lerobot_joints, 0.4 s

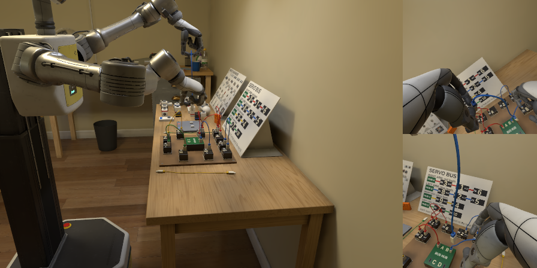R joints 71 59 -73 132 42 -65 107, 590 -55 995, 0 43 -90, 100 0 0, 16, tips 16 28 122, 17 74 124, 7 47 80, -11 44 71. L joints 106 53 -74 121 78 -88 92, 596 42 1179, 0 1 -100, -100 0 0, 0, tips 18 -39 122, 19 -60 123, 7 -48 68, -11 -46 60. Torso joints 679. Base. Camera 488 -1171 1285, 12 93 -35, 99 -12 1
{"right_j1.pos": 71.0, "right_j2.pos": 59.0, "right_j3.pos": -73.0, "right_j4.pos": 132.3, "right_j5.pos": 42.3, "right_j6.pos": -64.9, "right_j7.pos": 107.1, "right_grip.pos": 16, "right_thumb_x.pos": 16.0, "right_thumb_y.pos": 28.0, "right_thumb_z.pos": 122.4, "right_index_x.pos": 17.3, "right_index_y.pos": 73.9, "right_index_z.pos": 123.7, "right_middle_x.pos": 6.6, "right_middle_y.pos": 47.1, "right_middle_z.pos": 80.2, "right_ring_x.pos": -10.9, "right_ring_y.pos": 43.6, "right_ring_z.pos": 71.1, "left_j1.pos": 106.4, "left_j2.pos": 52.8, "left_j3.pos": -73.9, "left_j4.pos": 120.8, "left_j5.pos": 77.9, "left_j6.pos": -88.2, "left_j7.pos": 91.8, "left_grip.pos": 0, "left_thumb_x.pos": 17.7, "left_thumb_y.pos": -38.6, "left_thumb_z.pos": 122.4, "left_index_x.pos": 19.1, "left_index_y.pos": -60.2, "left_index_z.pos": 123.2, "left_middle_x.pos": 7.2, "left_middle_y.pos": -48.4, "left_middle_z.pos": 68.0, "left_ring_x.pos": -11.2, "left_ring_y.pos": -46.5, "left_ring_z.pos": 60.0, "t1.pos": 679.2, "forward.pos": 0.0, "left.pos": 0.0, "turn_left.pos": 0.0}

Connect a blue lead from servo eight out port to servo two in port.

{"right_j1.pos": 76.2, "right_j2.pos": 52.0, "right_j3.pos": -76.6, "right_j4.pos": 130.7, "right_j5.pos": 43.4, "right_j6.pos": -76.9, "right_j7.pos": 114.8, "right_grip.pos": 16, "right_thumb_x.pos": 15.4, "right_thumb_y.pos": 27.9, "right_thumb_z.pos": 122.3, "right_index_x.pos": 17.0, "right_index_y.pos": 73.9, "right_index_z.pos": 123.6, "right_middle_x.pos": 6.2, "right_middle_y.pos": 46.8, "right_middle_z.pos": 79.9, "right_ring_x.pos": -10.9, "right_ring_y.pos": 43.1, "right_ring_z.pos": 70.3, "left_j1.pos": 106.8, "left_j2.pos": 52.8, "left_j3.pos": -73.7, "left_j4.pos": 120.5, "left_j5.pos": 78.4, "left_j6.pos": -88.4, "left_j7.pos": 91.4, "left_grip.pos": 0, "left_thumb_x.pos": 19.7, "left_thumb_y.pos": -65.4, "left_thumb_z.pos": 107.3, "left_index_x.pos": 24.1, "left_index_y.pos": -38.2, "left_index_z.pos": 110.2, "left_middle_x.pos": 7.1, "left_middle_y.pos": -48.5, "left_middle_z.pos": 68.0, "left_ring_x.pos": -11.1, "left_ring_y.pos": -46.5, "left_ring_z.pos": 60.0, "t1.pos": 674.6, "forward.pos": 0.1, "left.pos": -0.1, "turn_left.pos": 0.0}
